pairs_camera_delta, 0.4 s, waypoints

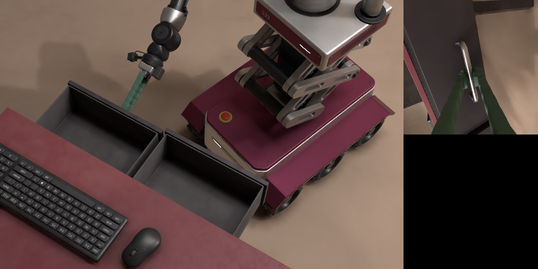R -235 -70 1931, -49 87 -4, 20 16 97, 5. Camera 2198, 2 -51 -86

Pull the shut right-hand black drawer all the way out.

position x=+7 y=-7 z=+5 rotation rx=+0.0 ry=-0.1 rz=-0.2 grip=-5
